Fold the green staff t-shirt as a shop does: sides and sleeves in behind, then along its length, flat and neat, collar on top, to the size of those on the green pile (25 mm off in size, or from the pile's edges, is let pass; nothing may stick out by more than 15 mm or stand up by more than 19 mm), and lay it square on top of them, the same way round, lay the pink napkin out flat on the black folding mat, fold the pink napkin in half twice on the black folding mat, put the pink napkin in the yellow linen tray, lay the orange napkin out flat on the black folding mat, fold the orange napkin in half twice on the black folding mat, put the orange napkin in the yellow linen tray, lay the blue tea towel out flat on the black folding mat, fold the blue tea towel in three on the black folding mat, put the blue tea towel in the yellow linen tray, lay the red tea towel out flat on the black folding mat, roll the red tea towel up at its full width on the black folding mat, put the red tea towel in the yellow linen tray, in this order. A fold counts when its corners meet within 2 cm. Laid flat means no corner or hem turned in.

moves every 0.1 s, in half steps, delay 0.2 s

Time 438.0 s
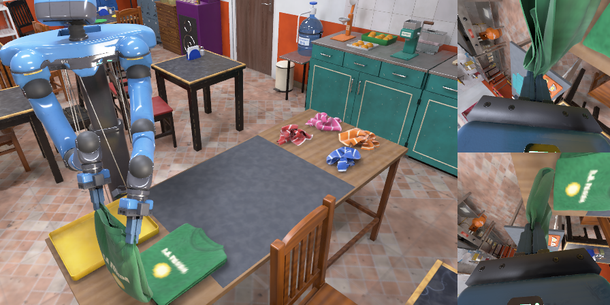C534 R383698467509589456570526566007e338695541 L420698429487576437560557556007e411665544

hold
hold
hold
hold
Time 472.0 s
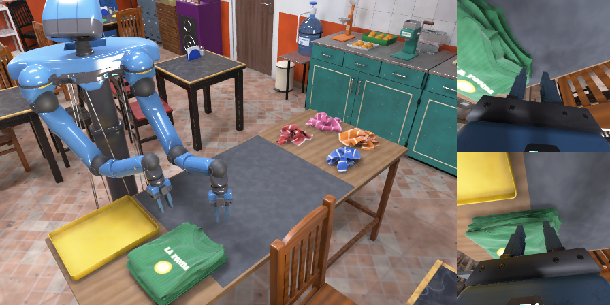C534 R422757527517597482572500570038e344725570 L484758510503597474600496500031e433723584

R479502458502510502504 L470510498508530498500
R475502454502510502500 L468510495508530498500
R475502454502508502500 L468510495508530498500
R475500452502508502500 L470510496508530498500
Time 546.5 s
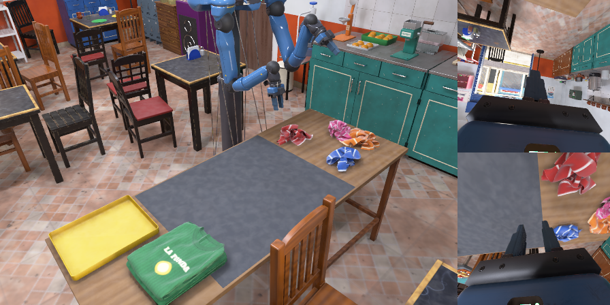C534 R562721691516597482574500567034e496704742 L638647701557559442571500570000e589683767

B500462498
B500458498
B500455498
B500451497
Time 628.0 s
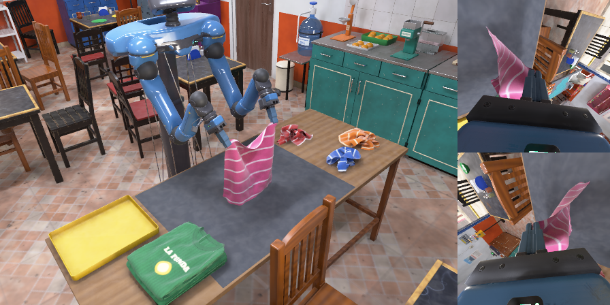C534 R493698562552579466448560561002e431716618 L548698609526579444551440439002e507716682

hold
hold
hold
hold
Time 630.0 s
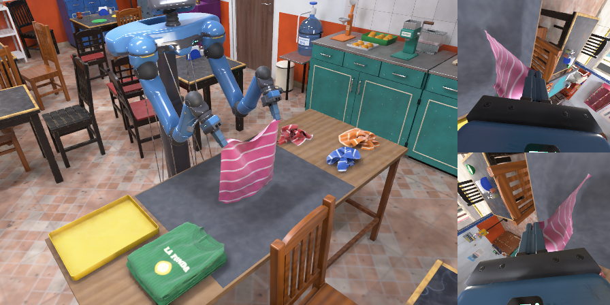C534 R490696559554577464450563559002e429716616 L552695612527577442550437440002e509715683

hold
hold
hold
hold
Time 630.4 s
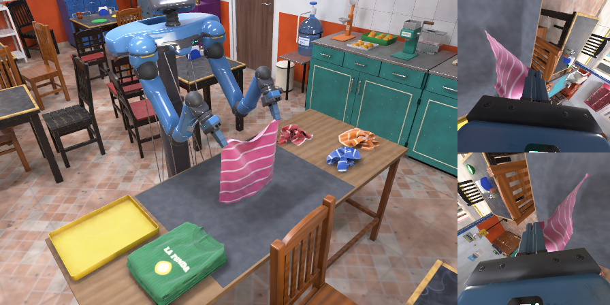C534 R490696559554577464450563559002e429716616 L552695612527577442550437440002e509716683

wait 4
R502498498 L502498498
R512500482502500502500 L514500486502500500500
R525502466504500504500 L528504472504500502500
R533504461504500504500 L535506463504500504500
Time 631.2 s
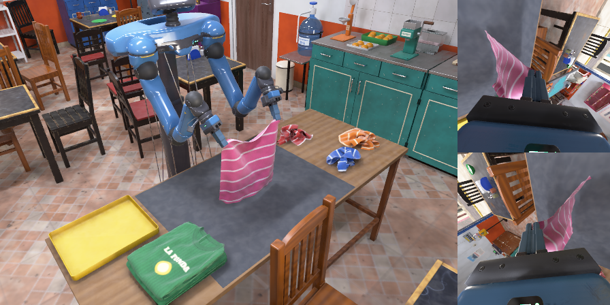C534 R490696559554577464450563559002e429716616 L552695612527577442550437440002e509715683

R529508464504500504500 L533510467504500504500
R508520488 L512520490502500502500
R482532516 L490532518
R465544535 L471542536
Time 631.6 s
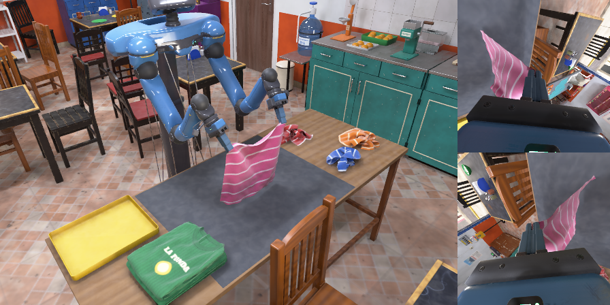C534 R496697551551579467448559561002e433710612 L558697604525579445552441438002e513710680

R461548543 L461546545
R465546541 L463546543
R469542536 L471544538
R473540532 L473542532
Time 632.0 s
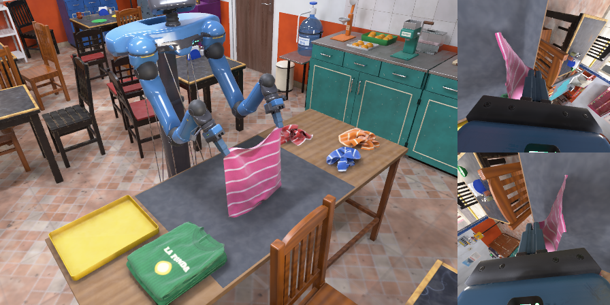C534 R490706557551579467448559561002e427719619 L554706611525579444552441438002e508719687

R473538532 L471538532
R471534534 L469536534
R469534536 L469534534
R469536536 L469536534
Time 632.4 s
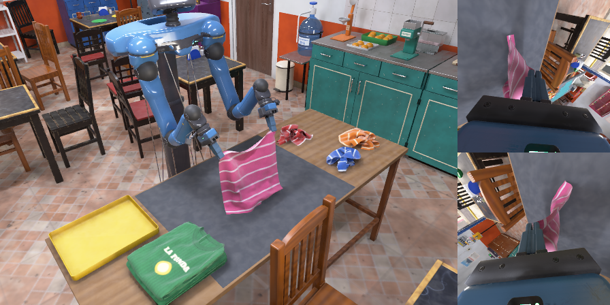C534 R484715564551579467448559561002e420727627 L547715618525579444552441438002e501727696

R471538536 L471538534
R471542536 L469540536
R469544536 L467542537
R467546535 L467546537
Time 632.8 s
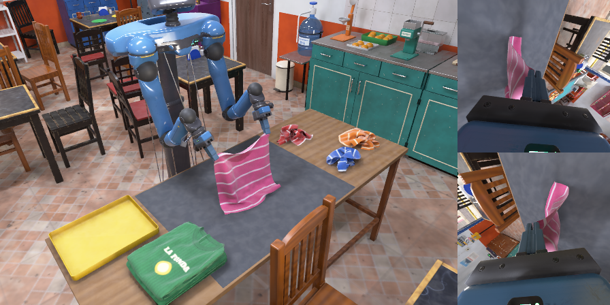C534 R478723572551579467448559561002e412733637 L541723626525579444552441438002e493733705

R467546535 L467548535
R467546535 L467548533
R467548537500500498500 L469548534
R469548538 L471548534498500498500
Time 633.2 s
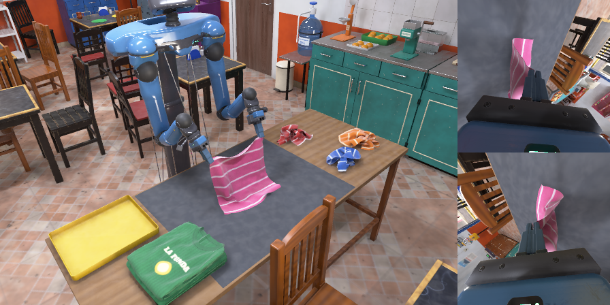C534 R471734580551579467448559561002e403737649 L534734634525579444552441438002e484737718

R469546538498500500500 L471548536
R469544536 L471546536
R469544536 L471546536
R471544534500500498500 L471546534
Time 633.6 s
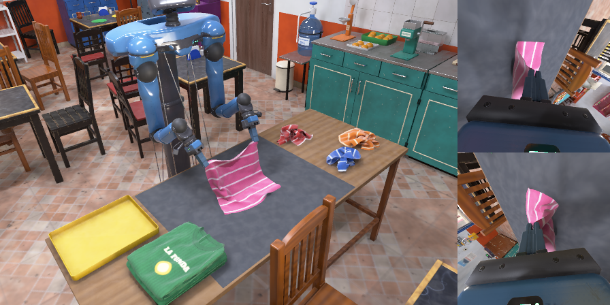C534 R464744589552579466448560561002e392739663 L527744642525579444551440439002e475739732

R471544534 L471544534498500500500
R471542534 L471542532498500498500
R473542534498500500500 L471542532
R471544534 L469544534
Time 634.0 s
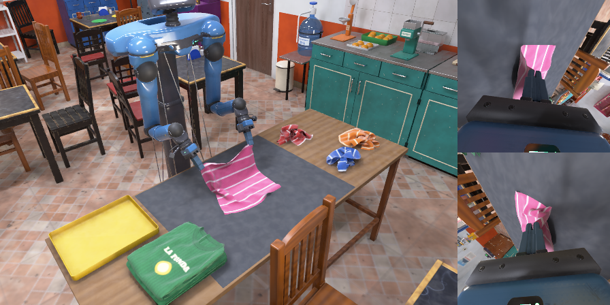C534 R457754596552578466449561561002e382738676 L521755649525578443551439439002e466738745

R471544536498500498500 L467546535
R469544538 L467546537498500498500
R465546539498502498500 L465544539
R463548541 L465546541498500498500
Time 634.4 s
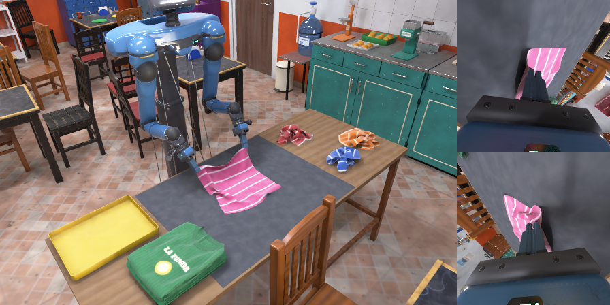C534 R451764604553578465449562560002e374734687 L514764657526578443551439439002e459735758

R463546541498500498500 L465546541496500498500
R465544539 L465544539
R463544539498500498500 L463542539498500498500
R461544545 L461542545
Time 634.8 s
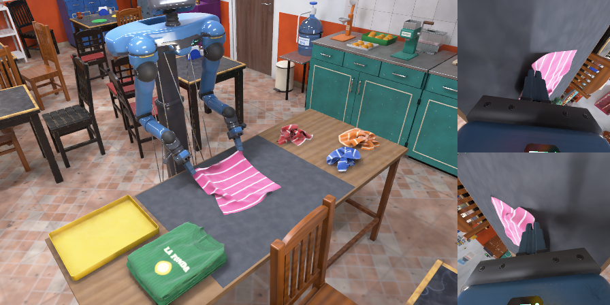C534 R444774613554576464450563559002e366728700 L507775666527576442550437441002e454729771

R461542547 L459540547
R465534541 L463534541
R471524532 L471526534
R484514518 L486514518
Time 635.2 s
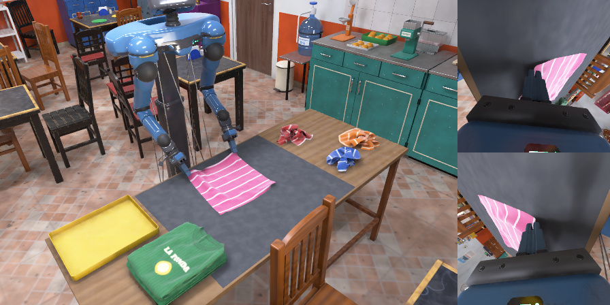C534 R435784623554576463451564559002e362721710 L498784676528576441549436441002e455722784

hold
hold
hold
hold
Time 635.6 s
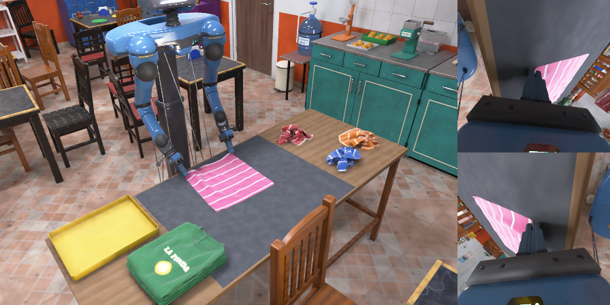C534 R432787627554575463451564559002e363718715 L495787680528575441549436441002e460719789

hold
R498500500502502506500 L498500504504498502500
R496502498502504512500 L496502506510498504500
R494504496504504512500 L494502508512498504500
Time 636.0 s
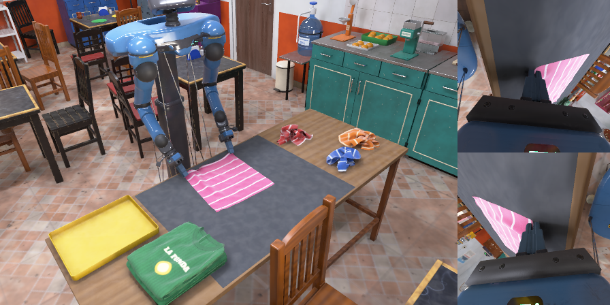C534 R432787627554576463451564559002e363718715 L495787680528576441549436441002e460719789

R490504494504506512500 L494500508510496504500
R490502494504506514500 L494500510510496504500
R492500496504504514500 L494502510512498506500
R494500496504504514500 L494502508512498506500
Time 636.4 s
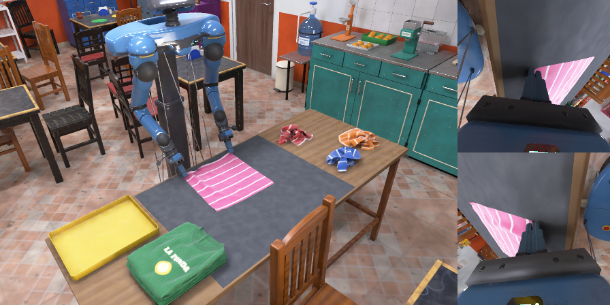C534 R430788626546581463447558562002e357719710 L494788682527581447552442438002e462720789

R494502496504506512507 L496500506510498504507
R496502496502504508500 L498500502
R500498498500502502511 L500500498502500500512
R502496498500500500500 L502498498
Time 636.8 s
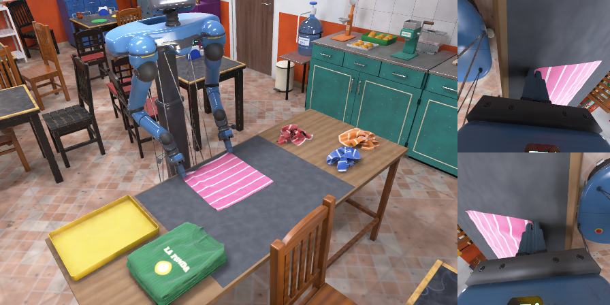C534 R429788625536586464444551566002e355721704 L492788684525586455555449434002e464721787

R504498498500500500505 L504496498500500500504
R504498496 L504494496
R502496496 L504496494
R504496496 L504498496
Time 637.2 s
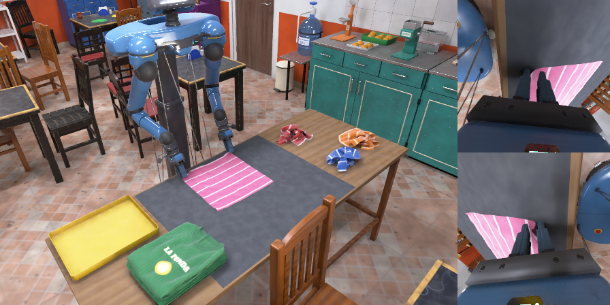C534 R429788625535586464444550566018e354722703 L493788683525586455555450434018e463721786

L502498498
R498498502 L498496502
R494498508 L496498504
R490498514 L492498510
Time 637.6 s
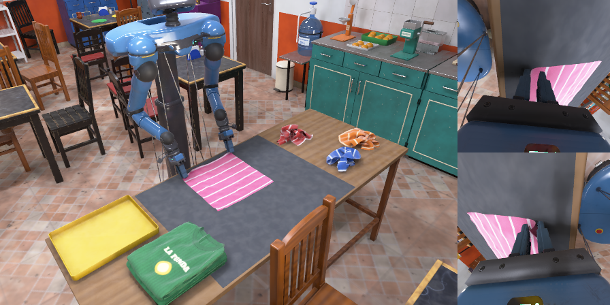C534 R430787624535587464444550566018e355722702 L493787682525586455556450434018e462722785

R486496516 L490498512
R484496518 L490498514
R484498520 L488498514
R484496522 L486494514
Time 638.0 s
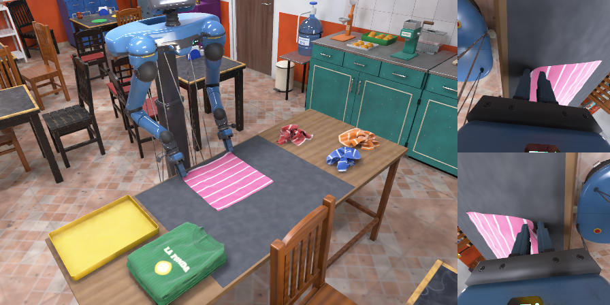C534 R428787626535586464444550566018e353720704 L492787684525586455555450434018e465721788

R484492520 L488490514
R486486516 L490486514
R490482512500500502507 L494482508502500502507
R494474506506500506500 L498476504506500506500
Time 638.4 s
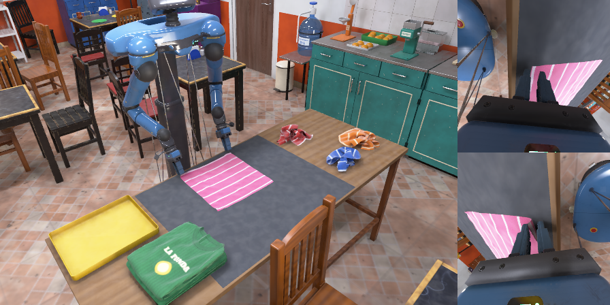C534 R424786631535587464444550566018e348716707 L489785687525586455555450434018e470718792

R498466498512500510514 L504466500512500508515
R502458492514500510500 L508456498514500510500
R504454490514500512508 L510452494514500512511
R504460492514500512500 L508458496514500512500
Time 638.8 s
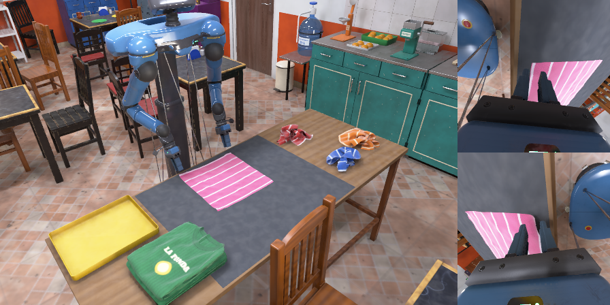C534 R422780632532589468442545568032e348715707 L489780689522589459557455432029e467718791

R502472494514500512500 L506470496514500512500
R500486498 L504484498
R502494500
hold
